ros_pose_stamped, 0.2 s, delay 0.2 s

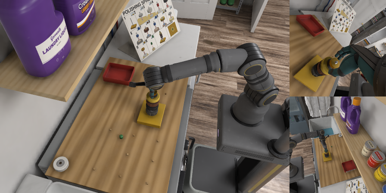R 492 93 185, 0 0 -100, 0 -100 0, 42, tips 12 12 104, 20 66 105, 6 67 105. Base. Camera 400 723 902, 13 -63 -76, -97 -23 3
pose: {position: {x: 0.4923, y: 0.0928, z: 0.1848}, orientation: {x: -1.000, y: 0.002, z: 0.000, w: 0.000}}
gripper: {position: 0.0424}
thumb: {thumb_x: 0.0124, thumb_y: 0.0116, thumb_z: 0.1045}
index: {index_x: 0.0202, index_y: 0.0664, index_z: 0.1051}
middle: {middle_x: 0.0055, middle_y: 0.0667, middle_z: 0.1053}
base: {forward: 0.0000, left: 0.0000, turn_left: 0.000}

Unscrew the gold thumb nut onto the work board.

pose: {position: {x: 0.4917, y: 0.0931, z: 0.1842}, orientation: {x: -1.000, y: -0.027, z: 0.000, w: -0.001}}
gripper: {position: 0.0297}
thumb: {thumb_x: 0.0124, thumb_y: 0.0176, thumb_z: 0.1045}
index: {index_x: 0.0202, index_y: 0.0594, index_z: 0.1052}
middle: {middle_x: 0.0055, middle_y: 0.0593, middle_z: 0.1053}
